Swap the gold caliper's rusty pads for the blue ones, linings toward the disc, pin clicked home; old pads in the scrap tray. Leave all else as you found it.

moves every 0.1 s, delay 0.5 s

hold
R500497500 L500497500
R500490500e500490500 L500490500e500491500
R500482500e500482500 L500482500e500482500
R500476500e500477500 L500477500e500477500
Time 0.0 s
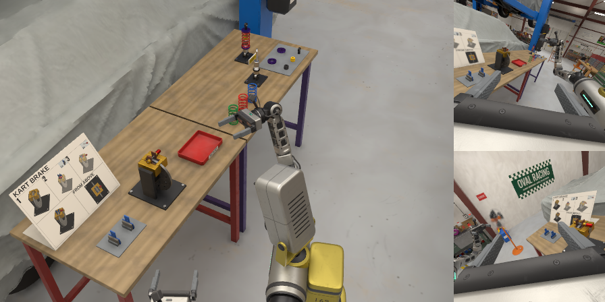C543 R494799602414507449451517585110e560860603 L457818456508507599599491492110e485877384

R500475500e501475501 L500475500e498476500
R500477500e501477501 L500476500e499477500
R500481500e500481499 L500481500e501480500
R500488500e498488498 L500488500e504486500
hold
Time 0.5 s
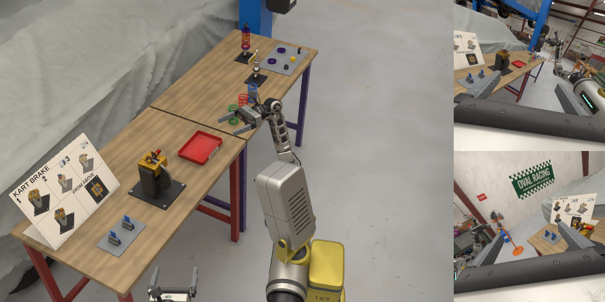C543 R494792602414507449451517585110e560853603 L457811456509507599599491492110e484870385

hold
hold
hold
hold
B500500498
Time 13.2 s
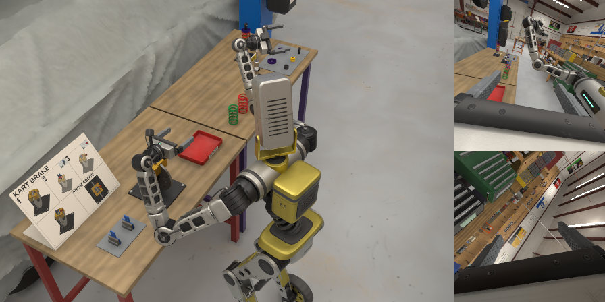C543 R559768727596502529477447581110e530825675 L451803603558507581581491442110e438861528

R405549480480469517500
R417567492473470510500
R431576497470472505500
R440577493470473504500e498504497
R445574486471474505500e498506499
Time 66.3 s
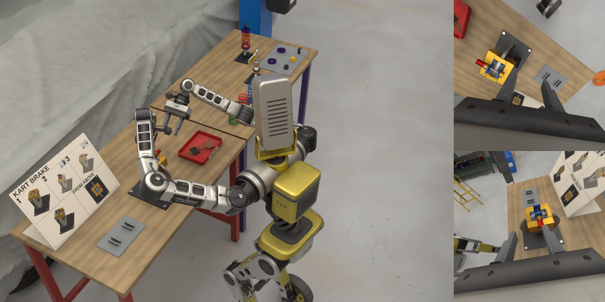C543 R432830637463564433412500548050e516826661 L419827592500600499484499401050e434794525

hold
hold
hold
hold
hold
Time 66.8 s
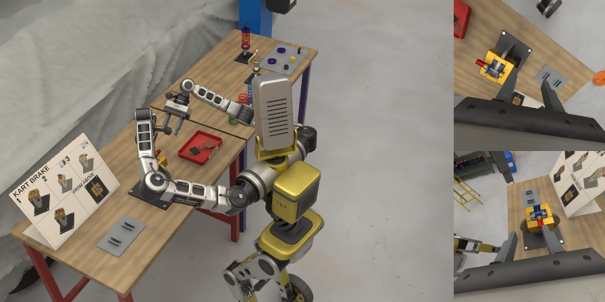C543 R432830637463564433412500548050e516826661 L419827592500600499484499401050e434794525

hold
hold
hold
hold
hold
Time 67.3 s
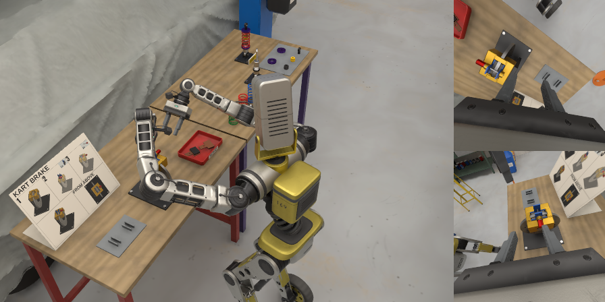C543 R432830637463564433412500548050e516826661 L419827592500600499484499401050e434794525

done
